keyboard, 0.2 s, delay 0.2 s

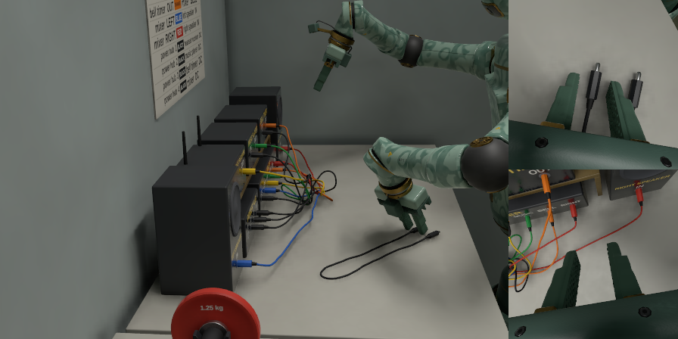R 165 367 1944, -44 89 6, 13 0 99, 30. L 338 606 1474, 39 87 32, 64 0 -77, 30. Base. Camera 622, -1 30 95, 100 4 0

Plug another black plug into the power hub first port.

L> r1 x30
